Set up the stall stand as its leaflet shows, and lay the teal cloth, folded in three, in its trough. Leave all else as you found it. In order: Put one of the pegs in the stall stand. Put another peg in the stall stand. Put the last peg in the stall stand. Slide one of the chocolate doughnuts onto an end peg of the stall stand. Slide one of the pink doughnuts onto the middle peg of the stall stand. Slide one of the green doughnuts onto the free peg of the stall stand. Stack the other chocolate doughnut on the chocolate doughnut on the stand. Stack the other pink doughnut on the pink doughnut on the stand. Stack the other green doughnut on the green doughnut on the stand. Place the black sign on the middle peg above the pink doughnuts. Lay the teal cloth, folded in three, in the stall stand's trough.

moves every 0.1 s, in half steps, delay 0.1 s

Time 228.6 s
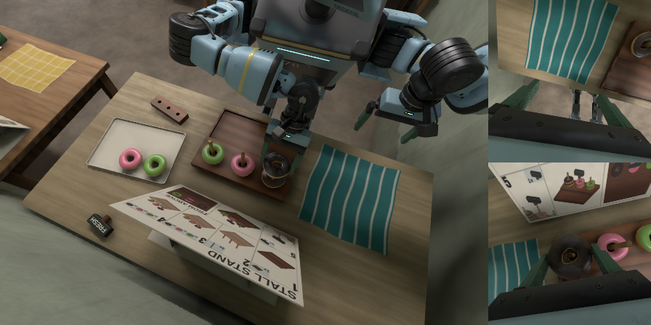C565 R526647313479586454409500541080e469590375 L593624327500600500406500534110e664598336

R503538499e502516494
R501538498e503512495
R500534500
R500530500
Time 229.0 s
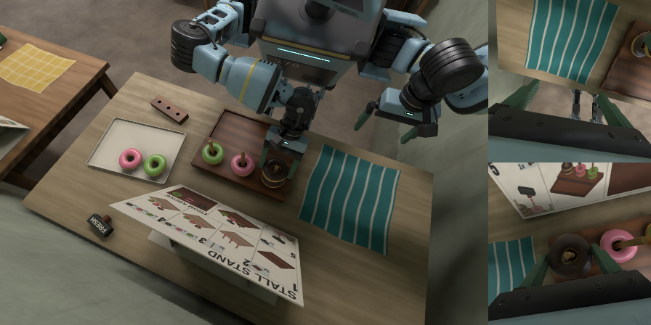C565 R526655313479586454409500541080e470594373 L593624327500600500406500534110e664598336

R500524500
R500520500
hold
R501502498
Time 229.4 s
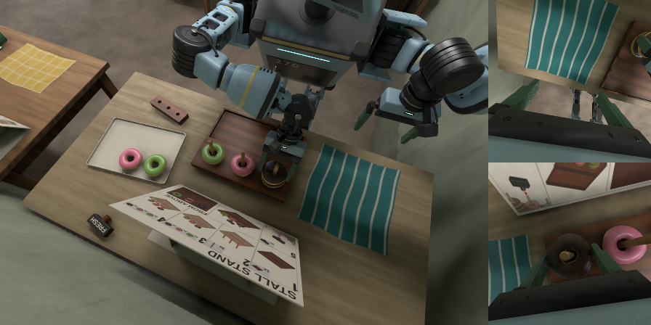C565 R526661313479586454409500541080e470597372 L593624327500600500406500534110e664598336

hold
hold
R500500500500498500514
hold
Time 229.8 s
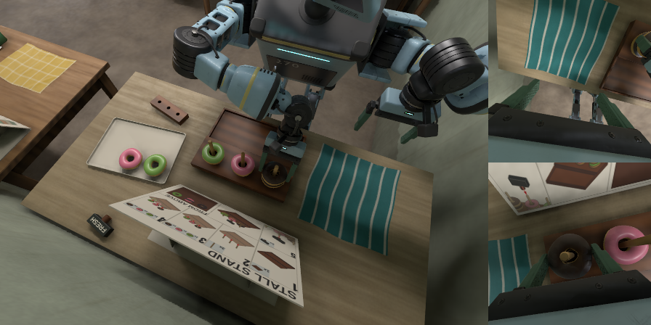C565 R527661313480586454409500540080e470597372 L593624327500600500406500534110e664598336

hold
hold
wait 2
R503486507
R504470512
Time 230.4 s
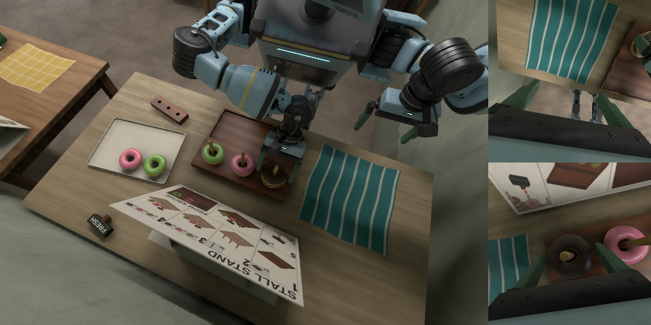C565 R527661313480586454408500540094e470598372 L593624327500600500406500534110e664598336

R505454518
R506442523e498462513
R498432530500502500500e491454520
R486430534500506500500
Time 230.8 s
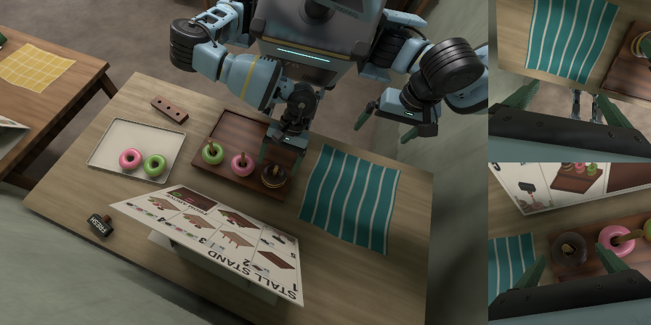C565 R528650318480586453408500540094e468589375 L593624327500600500406500534110e664598336

R457452531502508501500
R429478526502512501500
R414494523501514498500e435496540
R412498522500514500500e436498543
